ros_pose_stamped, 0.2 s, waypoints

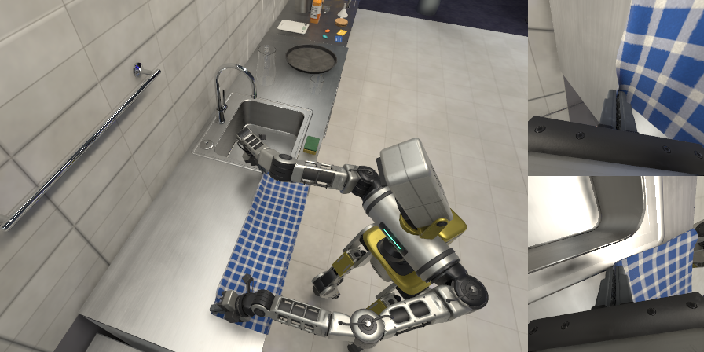R 257 -580 25, -31 31 -90, -63 64 44, 3. L 682 -116 29, 63 -42 -65, -42 52 -75, 3. Camera 699 195 1096, -31 -54 -78, -89 46 3
right_pose: {position: {x: 0.2569, y: -0.5801, z: 0.0254}, orientation: {x: 0.371, y: -0.901, z: -0.209, w: 0.084}}
right_gripper: {position: 0.0029}
left_pose: {position: {x: 0.6820, y: -0.1164, z: 0.0291}, orientation: {x: -0.345, y: 0.840, z: -0.349, w: 0.233}}
left_gripper: {position: 0.0029}

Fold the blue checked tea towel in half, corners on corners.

right_pose: {position: {x: 0.2577, y: -0.5806, z: 0.0254}, orientation: {x: 0.371, y: -0.901, z: -0.209, w: 0.084}}
right_gripper: {position: 0.0279}
left_pose: {position: {x: 0.6820, y: -0.1161, z: 0.0294}, orientation: {x: -0.345, y: 0.840, z: -0.349, w: 0.233}}
left_gripper: {position: 0.0239}
